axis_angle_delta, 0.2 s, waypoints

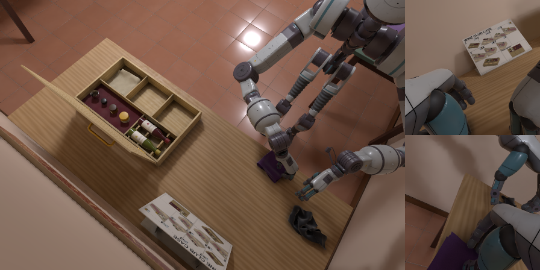R 696 75 846, 0 -1 -100, 24 97 -1, 24, tips 21 36 153, 30 80 155, 6 80 155. L 760 191 929, 28 -21 -93, -94 10 -31, 70, tips 21 -13 153, 30 -103 155, 5 -103 155. Base. Camera 1336 -141 2197, -37 -17 -91, -58 81 8

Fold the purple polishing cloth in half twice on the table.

right position: 0.0 0.0 -0.6; gripper: 2.4; thumb: 0.0 0.0 0.0; index: 0.0 0.0 0.0; middle: 0.0 0.0 0.0
left position: 0.0 0.1 0.0; gripper: 7.0; thumb: 0.0 0.0 0.0; index: 0.0 0.0 0.0; middle: 0.0 0.0 0.0
base: 0.0 0.0 0.0
